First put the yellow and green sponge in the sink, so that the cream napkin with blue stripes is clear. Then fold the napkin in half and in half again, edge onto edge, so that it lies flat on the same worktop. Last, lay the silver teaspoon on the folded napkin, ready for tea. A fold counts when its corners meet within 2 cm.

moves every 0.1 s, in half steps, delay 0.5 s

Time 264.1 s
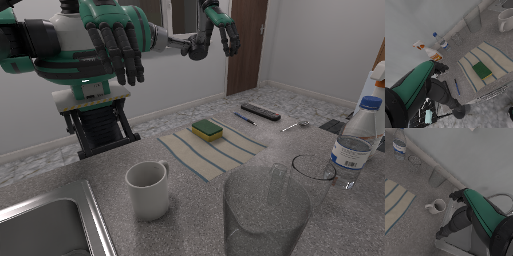C529 R467525353500600500559500419096t515488623i521606624m504606625r487607622l472604602e375508355 L520530438499600500442500581096t515512623i521394624m504394625r487393622l472396602e504538520

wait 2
Li501500500r500511501l500502501
Li502500500m501500500r500542494l502524507
Li502500500m502500500r502563467l506554496
Lr503549448l507560468
Lr502521458l505536455
Ll501510466
hold
Lr500500498l500498496
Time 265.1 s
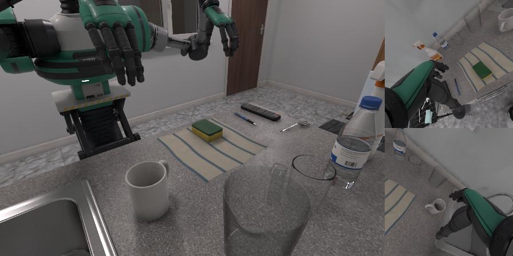C529 R467525353500600500559500419096t515488623i521606624m504606625r487607622l472604602e375508355 L520530438500600500442500581096t515512623i523395624m505394625r488440612l474425609e504538520

Lr500500498l500499497
Ri501500500r500489501l500498501 Lr500500498l501500498
Ri502500500m501500500r500458494l502476507 Lr500500498
Rm502500500r502437467l506446496
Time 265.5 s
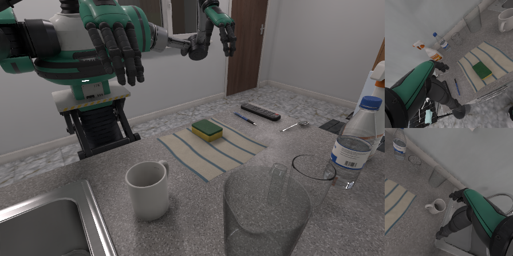C529 R467525353500600500559500419096t515488623i521606624m504606625r487607622l472604602e375508355 L520530438500600500442500581096t515512623i523394624m506394625r490461570l478462563e504538520

Rm502500500r503451448l507440468
Ri501500500r502479458l505464455 Lr500499499
Rl501490466
Rl500501485
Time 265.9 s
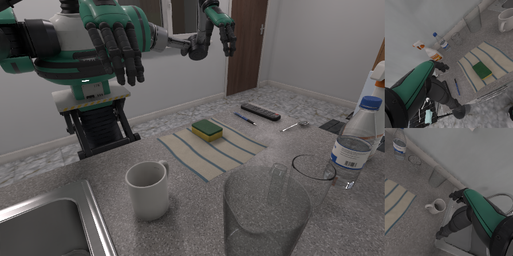C529 R467525353500600500559500419096t515488623i522605624m504606625r487588622l472597606e375508355 L520530438500600500442500581096t515512623i523394624m506394625r490461568l479461560e504538520

Ri500498501r500501495
R511510511500492500500t500501500i500496501m500499500l501501497
R525524528500482500500t500507502i500494502m500496501
R539538540500472500500t500502501i500499500m500497500l500500499
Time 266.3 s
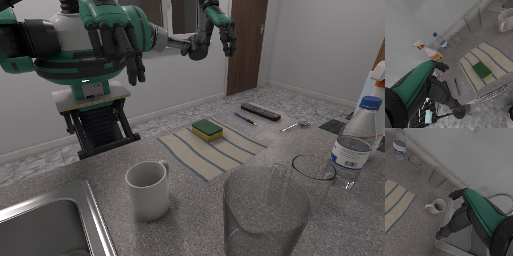C529 R467525353500600500559500419096t515488623i524605624m506606625r490539571l479538566e375508355 L520530438500600500442500581096t515512623i523394624m506394625r490460567l479461560e504538520

R545544547500466500500t500502501m500497500
R548546551500466500500
R548546551500466500500
R548546551501464498500
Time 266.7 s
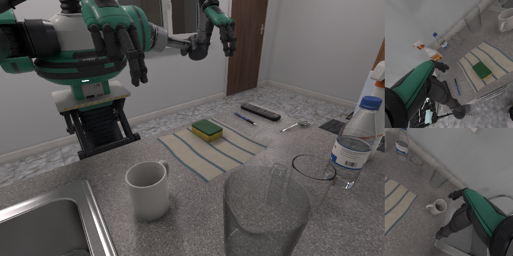C529 R470527356500600500563500423096t515490624i524601626m506605626r490540566l479539560e376509355 L520530438500600500442500581096t515512623i523394624m506394625r490460567l479461560e504538520

R548546551501464498500
R548548551501466498500
R546546550500466500500
R546546550500464500500
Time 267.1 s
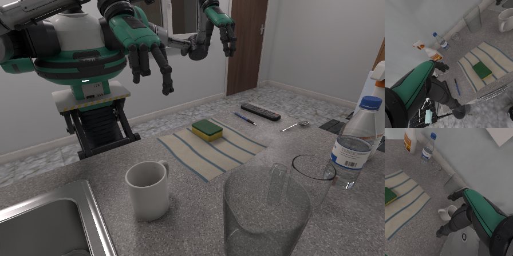C529 R480537366499600500580501440093t515492624i523598627m506602626r490540566l478539560e382513357 L520530438500600500442500581096t515512623i523394624m506394625r490460567l479461560e504538520

R548546551501464498500
R548546551501466498500
R549546549501466498500
R547546548501466498500
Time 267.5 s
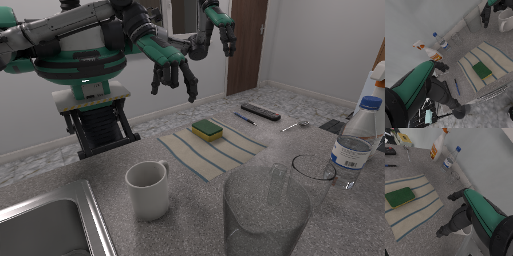C529 R491548378499600500594501466093t515492624i523598627m506602626r490540566l478539560e388518360 L520530438500600500442500581096t515512623i523394624m506394625r490460567l479461560e504538520

R546546550501466498500
R544544549500466500500e539508536
R542540544500468500500e537492535
R531526530499478497500e524490525
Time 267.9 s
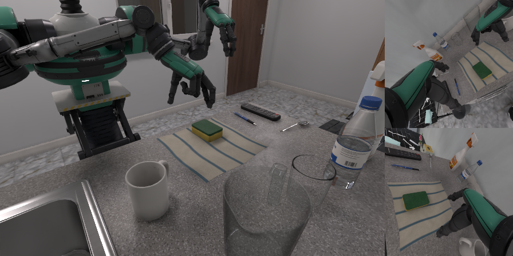C529 R500557388499600500599501488093t515492624i523598627m506602626r490540566l478539560e396523365 L520530438500600500442500581096t515512623i523394624m506394625r490460567l479461560e504538520

Re509494510
R501502503
hold
hold
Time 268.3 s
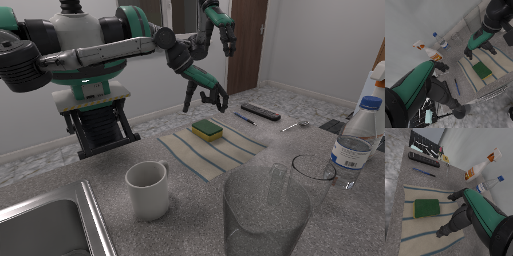C529 R510566398499600500599501513093t515492624i523598627m506602626r490540566l478539560e405525373 L520530438500600500442500581096t515512623i523394624m506394625r490460567l479461560e504538520

R500510504e499496497
R499526517e500494500
R496544524500502500500e502500501
R497556529
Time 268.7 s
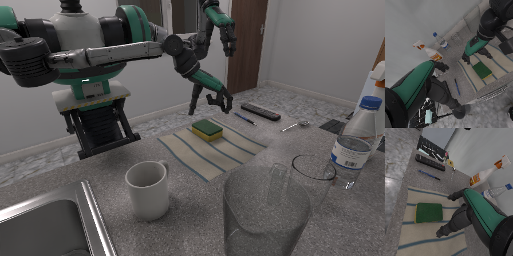C529 R511568400500600500599500517093t515492624i523598627m506602626r490540566l478539560e406524375 L520530438500600500442500581096t515512623i523394624m506394625r490460567l479461560e504538520

R498564525502502501500
R499556517
R499550508e499534508
R498544504
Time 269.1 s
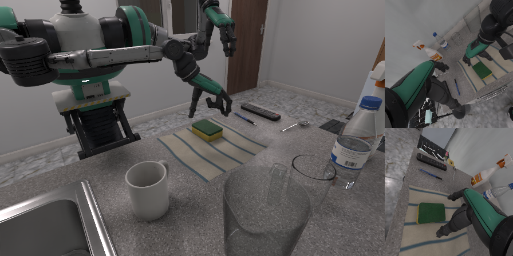C529 R511573402500600500599500516093t515492624i523598627m506602626r490540566l478539560e406523375 L520530438500600500442500581096t515512623i523394624m506394625r490460567l479461560e504538520

R499532502
hold
hold
Ri500506499
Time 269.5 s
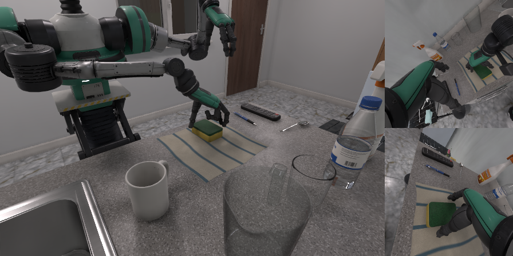C529 R511585406500600501599500515093t515492624i523598627m506602626r490540566l478539560e407529376 L520530438499600500442500581096t515512623i523394624m506394625r490460567l479461560e504538520

Rt500506500i500500499m500495500
Rt500512500i500493499m500489500
Rt500511500i500489500m500489500
Rt500511500i500490500m500489500
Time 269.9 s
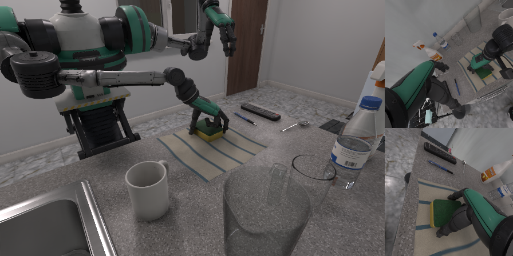C529 R511589407500600501599500515093t515492624i523598627m506602626r490540566l478539560e407532377 L520530438500600500442500581096t515512623i523394624m506394625r490460567l479461560e504538520

Rt500512500i500489500m500488500
Rt500513500i500489500m500488500
Rt499501500i500501500m500496500
Rt499505500i500500499m500497499r500500499
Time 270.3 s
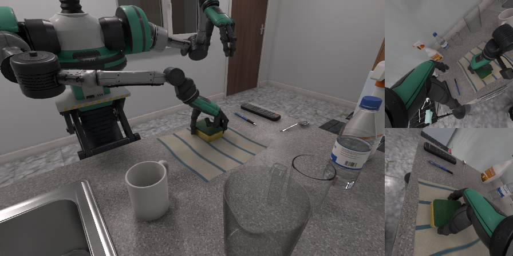C529 R511589407500600501599500515077t515501624i523593626m506594626r490540566l478539560e407532377 L520530438499600500442500581096t515512623i523394624m506394625r490460567l479461560e504538520

Rt500511499i500497499m500495498r500500497l501500497
Rt500515499i500494500m500492499
Ri500495500r500500497
Rt500511499i500494500m500492499r500500497l501501497
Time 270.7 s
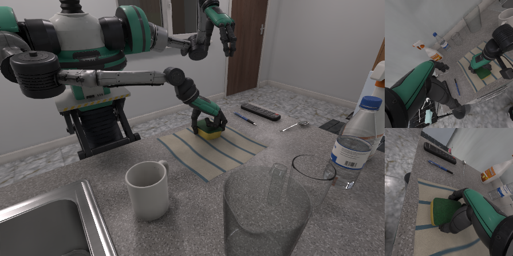C529 R511589407500600501599500515061t516508625i523583626m506586626r490540566l478539560e407532377 L520530438499600500442500581096t515512623i523394624m506394625r490460567l479461560e504538520

Rt500510499i500494500m500492499
Rt500510499r500500497l500500498
Rt500510499i500495500m500493499r500501497l500500498
R497498497t499509499l500500498 Lt500498501i500505501m500502500
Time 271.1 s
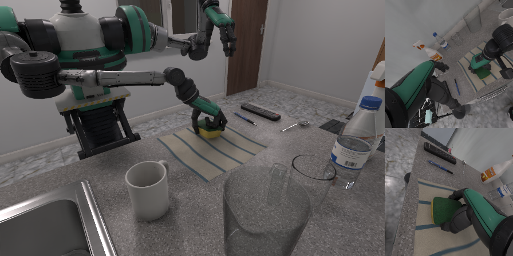C529 R511589407500600501599500515052t516515624i523580625m506583625r490540563l479539557e407532377 L520530438499600500442500581096t515512623i523394624m506394625r490460567l479461560e504538520

R485482483498502499500t499506499r500501498l500501498 Lt500493501i500511501m500508500
R470464463498506499500t499504500i500498500m500496500 L499498502t500489501i500514501m500512500
R453446446500510500500t499503500r500501500l500501500 Lt500488501i501512500m500512500
R441438434502514501500t499503500i500499500m500497500r500501501l500500502 Lt500488500i501511500m500512500
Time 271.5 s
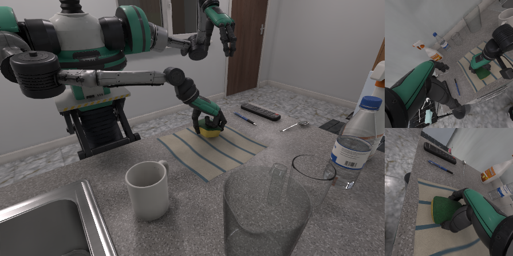C529 R511589407500600501599500515044t517518624i524576625m506579625r490541559l479540553e407532377 L520530438499600500442500581096t515512623i523395624m506394625r490460567l479461560e504538520

R433442428500516500500t499503500r500500503l500499503 Lt500488500i500511500m500512500
R422456428500518500500t499503500i500499500r500499503l501499503 L499502497t500488500i500511500m501512500
R415474429502522501500t499503500m500497500r500499503l501499503 L504522486t500488500i500511500m501512500
R408486431501524503500i500499500r500499503 L507548473500498500500t500490500i500505500m500511500
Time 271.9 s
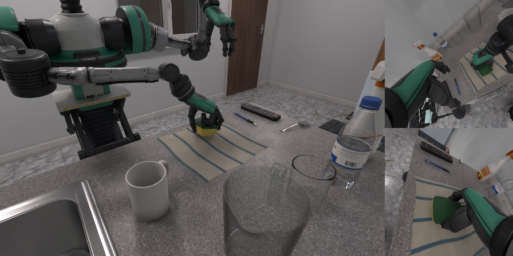C529 R505583400500600500599500511046t516517624i524576626m506579626r490541558l478541552e401528370 L521530438499600500442500581078t515501624i523410626m506406625r490460567l479461560e504539520

R404496434501524503500l500500502 L507568462t500492500i500504500m500505500
R404498434499526502500m500496499 L507574457500498500500t500497500m500503500
R405500432501526503500t500506499 L510576456501496498500t500501500
R406500430501526503500t500507499i500498499r500501499l500500499 L510578455t500495499i500504499m500504499r500500498l500499499
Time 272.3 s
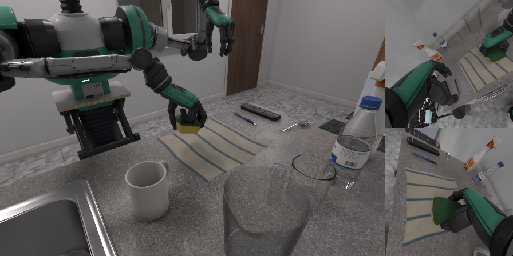C529 R490573385501600500600499498049t516514625i524577626m506580626r490541561l479540556e384523358 L521532437499600500442500581048t515486625i524424626m507421625r490460567l479461560e504539520

R412500426502526501500t500508499i500497499m500496499 L510578455498498499500t500498500i500501500m500501500r500500499
R417500419500524500500m500495499r500501498l500500498 L510578456498498499500i500499500
R421500415499524502500 L509572458498496499500r500500501l500500501
R427500411501524503500 L508562464i500499500m500499500
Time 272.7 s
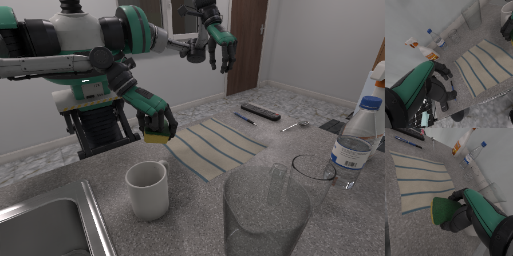C529 R470573371501600500598499479050t516514625i524577626m506580626r490540563l479540558e363522351 L522547429499600501440499580037t515480625i524428626m507428625r490460567l479461560e503543520

R433500407501524503500m500496499 L506538476
R436500404500524500500t499505500
R442498400500524500500i500499500
R448498398500522500500m500497499
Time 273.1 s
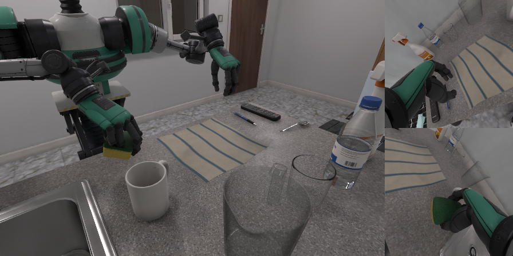C529 R452573354501600500592499462048t516515624i524576625m506579626r490541561l478540556e344522351 L524563419499600501439499579034t515478625i524428625m507429625r490460566l479460559e503545518

R450498397500522500500r500500501l501500501
R453500396499524502500i500498500
R453508396499524502500t500507499m500496499r499500500
R456520399500524500500t500508499i500497500m500495499r499500499l500501499
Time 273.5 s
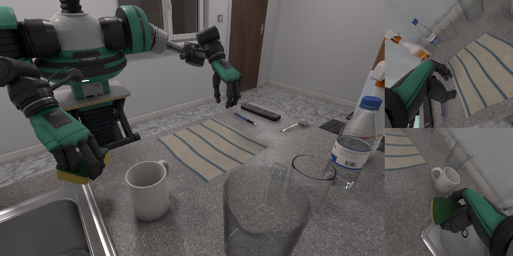C529 R439573333501600500584499446048t516514625i524576625m506579626r490541561l478539555e332521353 L525568416500600500439500579035t515478625i524428625m507428625r490460566l479461560e503547516

R463544408498520499500r500500498
R472568423498516499500l500501498
R484592445498512499500t500505500i500498500m500496500l500500499
R493606465498508499500t499504500i500499500m500497500
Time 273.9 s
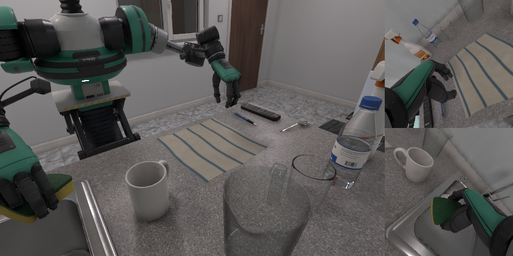C529 R428573311500600500574500433049t515515625i524577625m506580625r490541562l479539556e329522354 L525568416500600500439500579035t515478625i524428625m507428625r490460566l479461560e503547516

R503614482498508499500r500500501l500499501
R507616490498508499500t499504500r500500502l501499502e536536498
R509616493500506500500r500499502
R509612493498506499500r500499502
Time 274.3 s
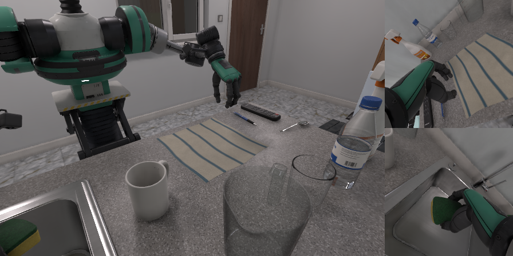C529 R422587295500600500565500424047t516516624i524576625m506579625r490541560l479540554e332526354 L525568416500600500439500579035t515478625i524428625m507428625r490460566l479461560e503547516

R509604495497506501500t500507499
R506586496498506499500t500508499i499498500m500496499r500500499
R505550498t500508499i499497500m500495499l500501499
R504520502r499501498
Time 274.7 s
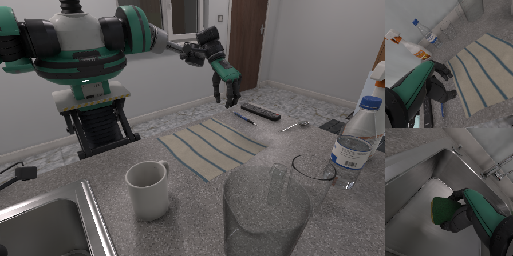C529 R422611291500600501561500421049t515514625i524577625m506580626r490541562l479539556e339534353 L525568416500600500439500579035t515478625i524428625m507428625r490460566l479461560e503547516

Rt500505499i500498499m500496499
Rt500504500i500499500
Rm500497499r500500501
R500504500t499504500l500499501
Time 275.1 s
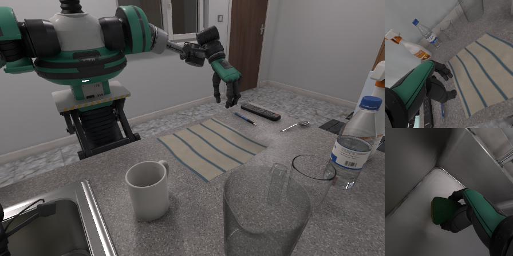C529 R423628290500600500558500419048t516515624i523577626m506579626r490540562l479540556e347542355 L525568416500600500439500579035t515478625i524428625m507428625r490460566l479461560e503547516

R500508500t499506500
R500510500t500508499i500497499m500496499
R500510500t500509499m500495499r500500499l501501499
R500512500r500500498
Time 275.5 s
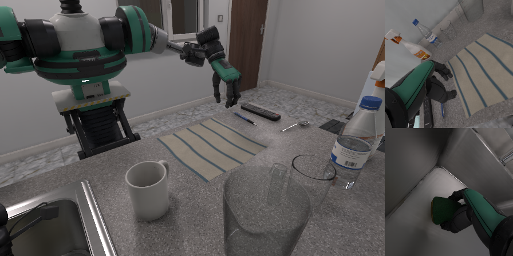C529 R424629291501600500558500419049t516514625i523577626m506580625r490541562l479540556e347542355 L525568416500600500439500579035t515478625i524428625m507428625r490460566l479461560e503547516

R500512500t499506499i500498500l500501498
R500510500l500500499
R499510502t499504500m500497500
R499512502r500500501l501500501
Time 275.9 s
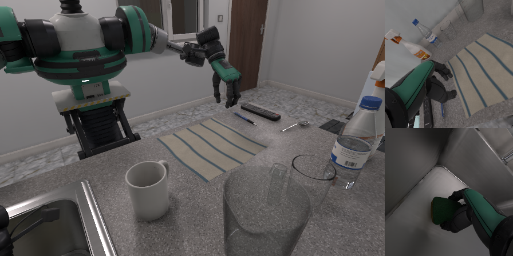C529 R424631290501600500558500419047t516516624i524576625m506580625r490541562l478540556e348543355 L525568416500600500439500579035t515478625i524428625m507428625r490460566l479461560e503547516

R500512500i500499500
R499500502
Rr500500501l500499501
hold
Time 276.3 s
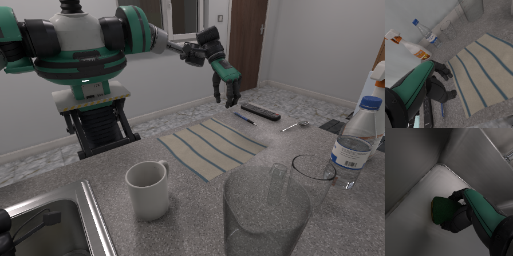C529 R424633291501600500558500419047t516516624i524576625m506579625r490541560l478540555e349544355 L525568416500600500439500579035t515478625i524428625m507428625r490460566l479461560e503547516

R498500499
hold
hold
Rt500504500i500499500m500498499r500500501
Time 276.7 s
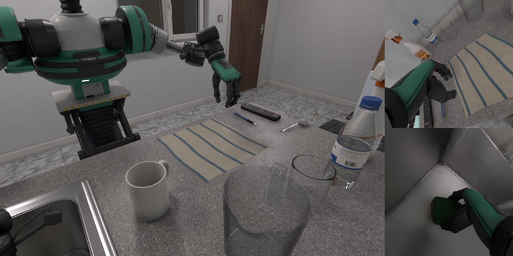C529 R424633291501600500558500419048t515514624i524577625m506579626r490541562l479540556e349544355 L525568416500600500439500579035t515478625i524428625m507428625r490460566l479461560e503547516

Rt500497501i500506501m501504500r500500502l501500502
Rt500489500i500514500m501511500l500500502
R500500500t500487500i500515500m500512500r500500502
Rt499489499m500509499r500500502l500500502
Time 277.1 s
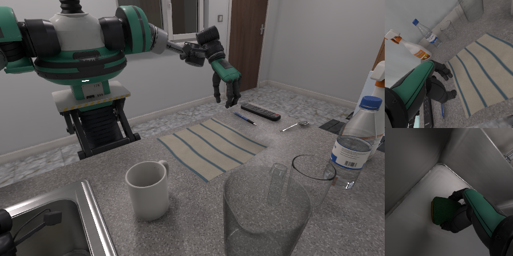C529 R424633291501600500558499419049t515514625i524577625m506580626r490541562l478539556e349544355 L525568416500600500439500579035t515478625i524428625m507428625r490460566l479461560e503547516

Rt499493499m500506499
R500486500t500498500r500499501
R500460500t500501500m500499500
R500430500
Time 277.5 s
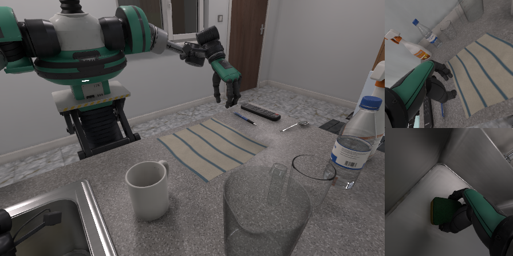C529 R424633291501600500558500419072t516503625i524590626m507591626r490541564l478539558e349544355 L525568416500600500439500579035t515478625i524428625m507428625r490460566l479461560e503547516

R500406500
R498394504t500504500i500496500m500495500
R496390509t500509500i500491500m500490500
R493392512t500512500i500489500m500488500
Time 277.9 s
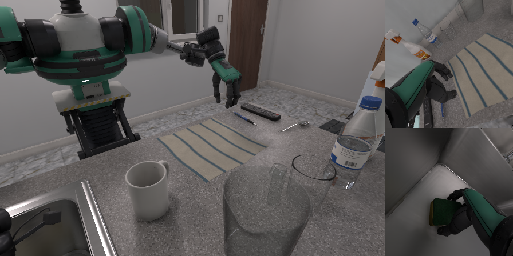C529 R424630291501600500558500419082t515498624i524594626m506596625r490540566l478539560e347543355 L525568416500600500439500579035t515478625i524428625m507428625r490460566l479461560e503547516

R489392515t500512500i500490500m500488500
R491392520502498501500t500511500i500489500m500488500
R497396529t500510500i500490500m500494500
R508404542t500503500i500495500m500495500
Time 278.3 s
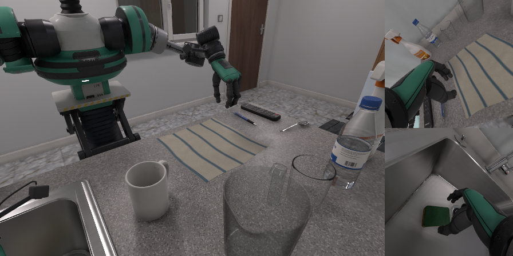C529 R423609291501600499558499419071t515503624i524589626m506590625r490540566l478539560e339534353 L525568416500600500439500579035t515478625i524428625m507428625r490460566l479461560e503547516

R523418559t500502500i500497500m500497500
R541434574501498503500t500499500i500498500m500499500
R553454581t500505499i500496499m500498499r500500499l500500499
R559472586t500503500i500499500m500499500r500501500l501500500e530486491
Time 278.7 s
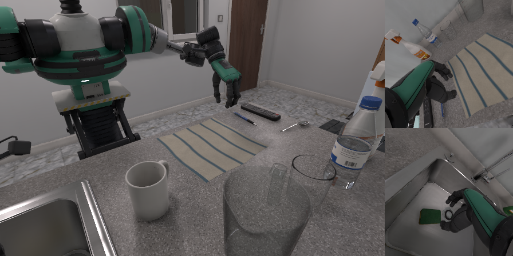C529 R422584296501600499559499419041t515519625i524574626m506575625r490540566l478539560e332526354 L525568416500600500439500579035t515478625i524428625m507428625r490460566l479461560e503547516

R563484587502498501500t500504500i500498500m500498500
R565490588t500500501i500501500m500500501r500500501
R565492588
R565494588t500499500
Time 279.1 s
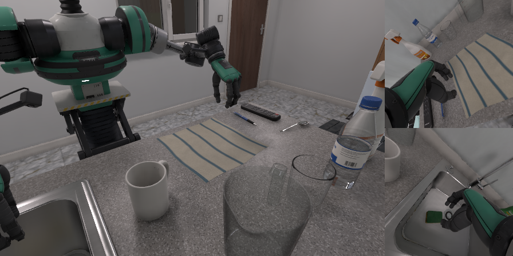C529 R429572309500600499559499419037t515520624i524571625m506573625r490540566l478539559e332522353 L525568416500600500439500579035t515478625i524428625m507428625r490460566l479461560e503547516

R565494588500498500500
R565496588
R563498587
R563498587
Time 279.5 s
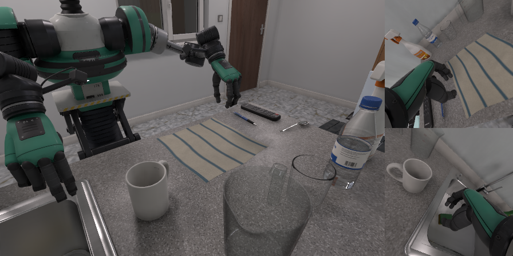C529 R443570328500600500560500420034t515522625i524571625m506572625r490540566l479539560e342521351 L525568416500600500439500579035t515478625i524428625m507428625r490460566l479461560e503547516

R563498587
R563498587
R563500587500498500500
R565500588
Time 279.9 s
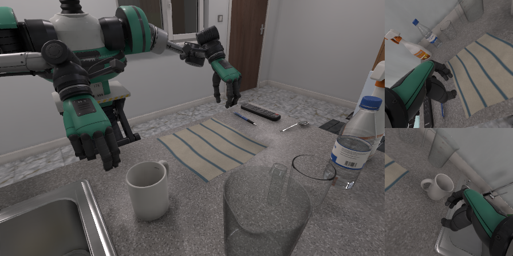C529 R456569346500600500560500420035t515522625i524572625m506572626r490540566l479539560e356521350 L525568416500600500439500579035t515478625i524428625m507428625r490460566l479461560e503547516

R565500588
R559500581
R551500569
R535500550500498500500
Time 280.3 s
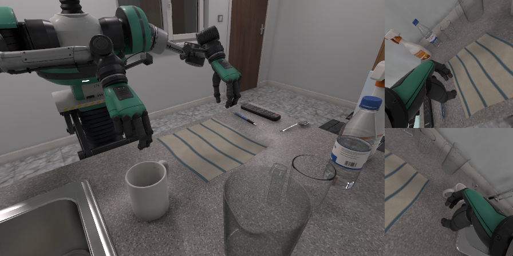C529 R470569365500600500561500421035t515522625i524572625m506572626r490540566l479539560e374521354 L525568416500600500439500579035t515478625i524428625m507428625r490460566l479461560e503547516

R518498525
R504498506
hold
hold
